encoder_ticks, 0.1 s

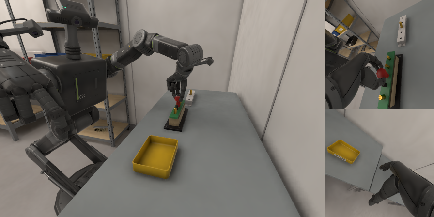R joints 22 109 15 113 102 -74 28, 424 -402 207, 0 0 -100, 100 0 0, 96, tips 15 -12 123, 23 106 124, 6 106 125, -10 40 66, -21 39 60. L joints 130 -7 -142 47 140 -115 163, 549 104 113, 0 0 -100, 67 -75 0, 29, tips 15 -24 124, 24 -68 125, 5 -69 125, -10 -43 56, -22 -42 51. Torso joints 177. Base. Camera 725 -554 351, -33 85 -40, 93 36 0
2293,3285,2223,3331,3207,1211,2362,96,15,-12,123,23,106,124,6,106,125,-10,40,66,-21,39,60,3529,1968,430,2579,3643,739,3899,29,15,-24,124,24,-68,125,5,-69,125,-10,-43,56,-22,-42,51,177,0,0,2048

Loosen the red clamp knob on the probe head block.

2294,3285,2222,3331,3207,1210,2361,96,15,-12,123,23,106,124,5,106,125,-10,40,67,-21,39,59,3529,1968,429,2580,3648,739,3898,30,15,-24,124,24,-69,125,5,-69,125,-10,-43,56,-22,-42,51,177,0,0,2048
